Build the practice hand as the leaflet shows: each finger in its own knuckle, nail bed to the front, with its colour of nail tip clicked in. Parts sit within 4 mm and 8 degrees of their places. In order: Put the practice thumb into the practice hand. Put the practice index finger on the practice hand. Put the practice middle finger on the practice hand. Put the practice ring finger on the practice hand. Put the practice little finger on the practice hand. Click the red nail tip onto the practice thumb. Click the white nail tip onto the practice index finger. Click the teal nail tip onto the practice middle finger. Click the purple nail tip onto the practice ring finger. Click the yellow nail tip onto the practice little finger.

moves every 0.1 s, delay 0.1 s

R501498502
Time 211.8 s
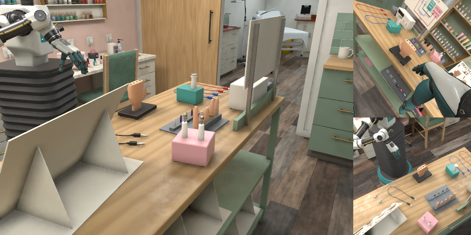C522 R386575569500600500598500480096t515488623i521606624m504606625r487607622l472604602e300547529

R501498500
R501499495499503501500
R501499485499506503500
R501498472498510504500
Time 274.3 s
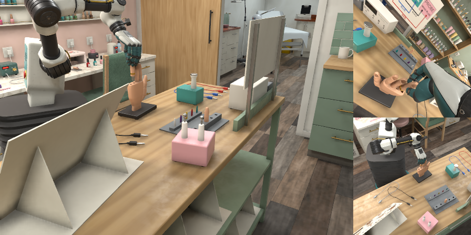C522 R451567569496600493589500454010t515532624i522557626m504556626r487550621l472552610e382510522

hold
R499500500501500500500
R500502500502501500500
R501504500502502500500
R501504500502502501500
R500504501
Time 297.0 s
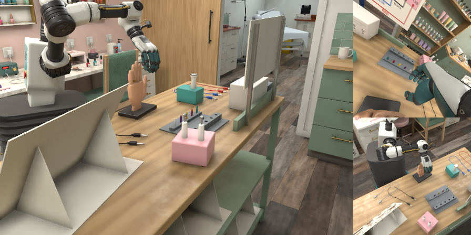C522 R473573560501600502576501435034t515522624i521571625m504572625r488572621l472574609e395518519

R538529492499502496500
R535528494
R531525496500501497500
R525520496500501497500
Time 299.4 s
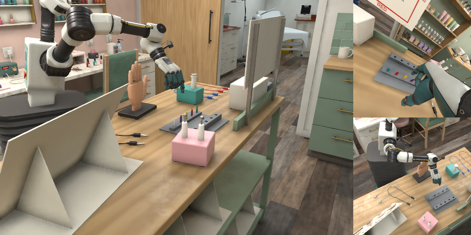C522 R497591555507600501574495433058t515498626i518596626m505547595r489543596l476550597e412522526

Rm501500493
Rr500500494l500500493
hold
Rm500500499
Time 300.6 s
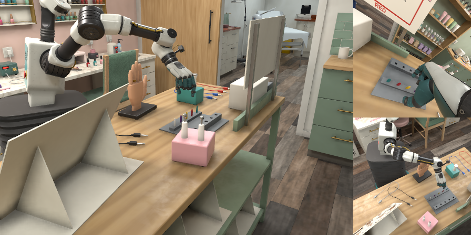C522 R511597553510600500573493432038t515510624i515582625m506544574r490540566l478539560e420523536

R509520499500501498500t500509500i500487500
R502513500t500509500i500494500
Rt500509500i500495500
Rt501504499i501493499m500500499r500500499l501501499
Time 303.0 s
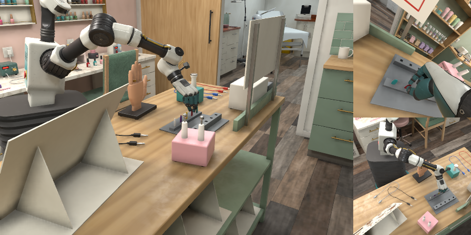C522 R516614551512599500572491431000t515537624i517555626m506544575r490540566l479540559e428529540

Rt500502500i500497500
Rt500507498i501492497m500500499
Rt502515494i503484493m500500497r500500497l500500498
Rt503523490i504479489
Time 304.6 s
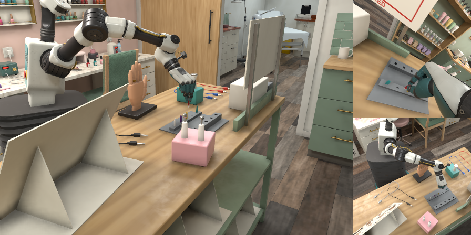C522 R511599550510599496572490432000t514539625i517551626m506544564r490541557l478541552e422524537

R457466498492499505500t505525489m500501499r500501499
R455471499492499505500
R458477501492499505500
R462482501493499505500
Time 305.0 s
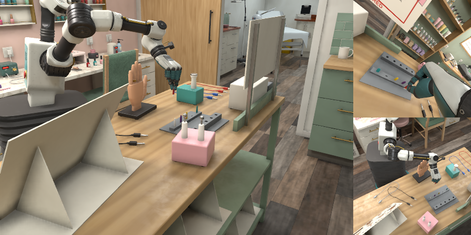C522 R494587549504599486574488434000t514539625i517551626m506546563r490542556l478542551e412520529

R470487501494499504500
R476490501495500504500
R485494501
R493496501499500501500
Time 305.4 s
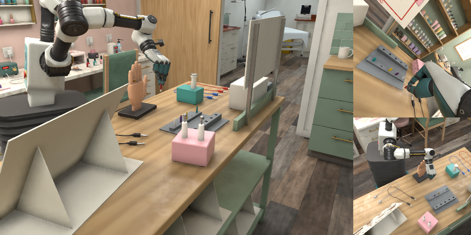C522 R483582549499598478575486436000t514539625i517551626m506546563r490542556l478542551e406518526

hold
hold
hold
B503507502
B507520505
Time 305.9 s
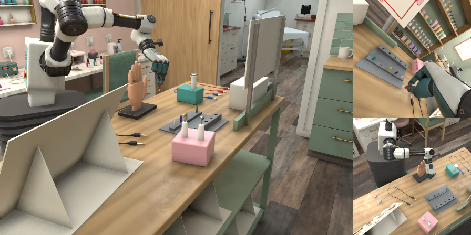C522 R482582549498597478575487436000t514539625i517551626m506546563r490542556l478542551e405518525

B512535509
B516547512
B519554514
Rt506525489i505476489r500501499 B519555514
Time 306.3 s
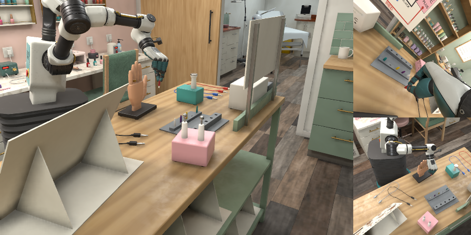C522 R481582565499598478577487437000t514539625i517551626m506546563r490542556l478542551e404517541

B517549513
B514540511
B510527507
hold
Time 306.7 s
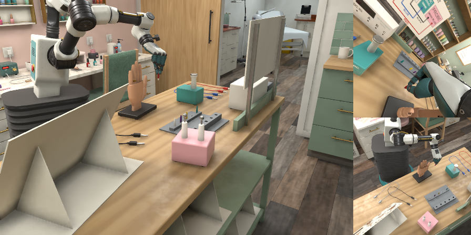C522 R479582594500597477579486441000t515539625i517552626m506546563r490543556l478542551e403518564

hold
hold
hold
hold
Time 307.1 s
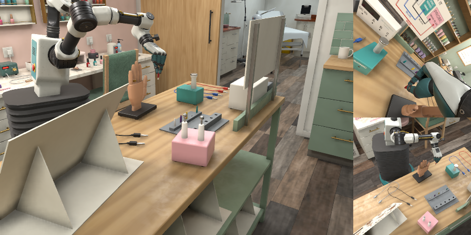C522 R478582596500598478579487441000t515539625i517552626m506546563r490543556l478542551e403519567

hold
hold
hold
hold
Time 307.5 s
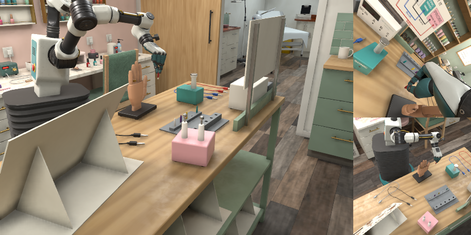C522 R478582597500597478580486441000t515539625i517552626m506546563r490543556l478542551e403518568

R493492501499500500500
R487486502498500501500
R480482502496499502500
R476482500496499502500
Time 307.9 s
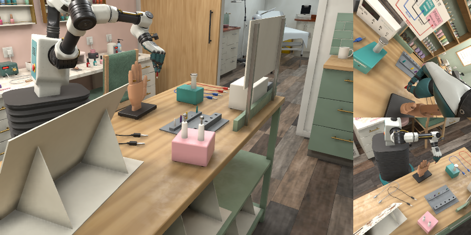C522 R476580597499597477580486441000t515539625i517552626m506546563r490543556l478542551e401517568

R474485500495500503500
R476489499496500503500
R481496498496500502500
R486501497
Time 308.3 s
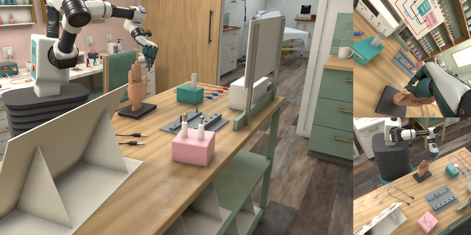C522 R467574597496595470581485443000t515539625i517552626m506546563r490543556l478542551e396514567

R492503498
hold
hold
hold
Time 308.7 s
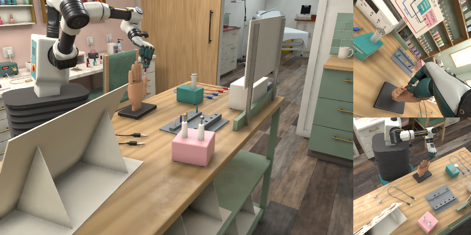C522 R463575595496595469581485443000t515539625i517552626m506546563r490543556l478542551e395515565

R499498501499499500500
R498499501500497500500
R497500501500495500500
R497502500
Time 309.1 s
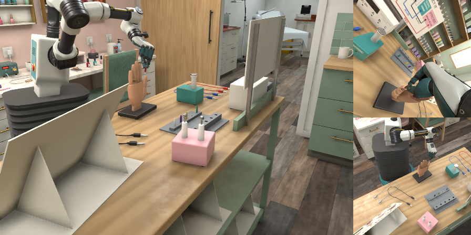C522 R463575596496595468582485444000t515539625i517552626m506546563r490543556l478542551e395516565

R498503499
R499503499
R500503499
R500503498
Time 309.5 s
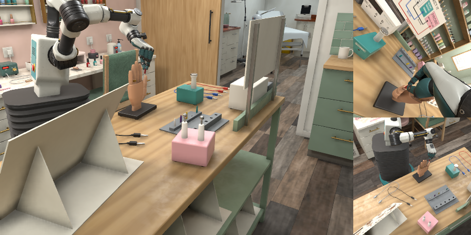C522 R463577595497595468583485447000t515539625i517552626m506546563r490543556l478542551e396519562

R500503498
R499503498
R499502499
R498502499
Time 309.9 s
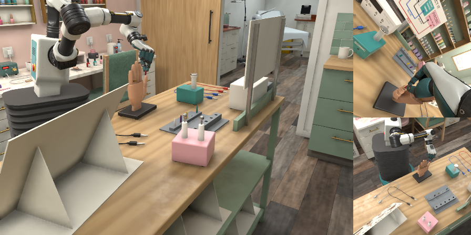C522 R463579594497595468583485447000t515539625i517552626m506546563r490543556l478542551e397521560

R497502499
R497502499
R497502500
R497502500t507526489i505477490
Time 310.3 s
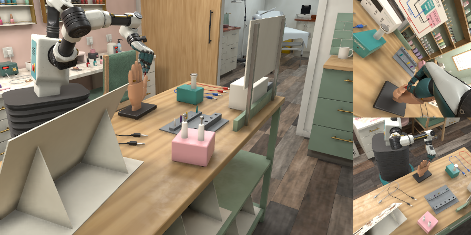C522 R463581593497595468583485447000t515539625i517552626m506546563r490543556l478542551e398524558

R497502500
R498503499
R499504499
R499504500
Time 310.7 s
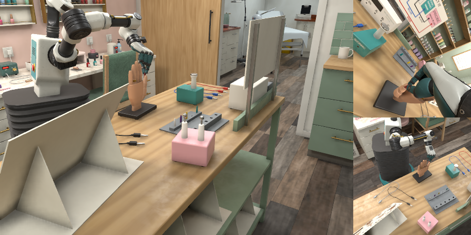C522 R462582593497595468583485447000t516539625i517552626m506546563r490543556l478542551e398526557

R498503500
R498500500
R498499500
hold
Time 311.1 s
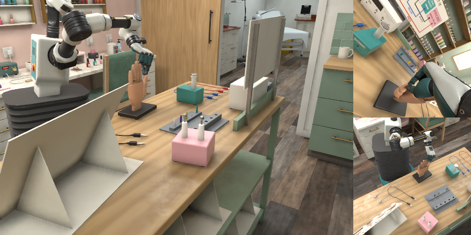C522 R462582593497595468583485447000t516539625i517552626m506546563r490543556l478542551e399527556

R499499501
hold
hold
R498499501t504520492i503483493
